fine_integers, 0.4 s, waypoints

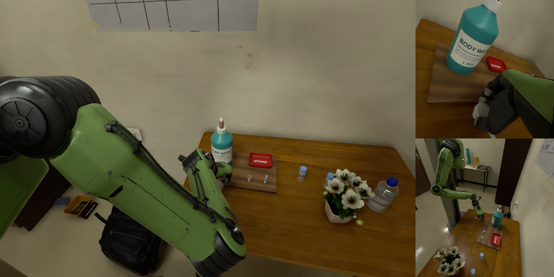R 351 -410 64, -1 0 -100, 63 -77 -1, 24, tips 16 26 124, 24 65 126, 7 65 125, -10 43 55. Base. Camera -200 -377 729, 78 0 -62, -6 -100 -6
35114,-41001,6404,-29536,-10561,60,2384,1637,2633,12424,2449,6542,12568,667,6492,12518,-1030,4302,5526,0,0,0

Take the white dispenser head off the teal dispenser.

34715,-40979,5204,-29120,-11634,-46,848,1828,4644,11817,2255,5440,12258,630,5606,12197,-1027,4258,5562,29,0,4
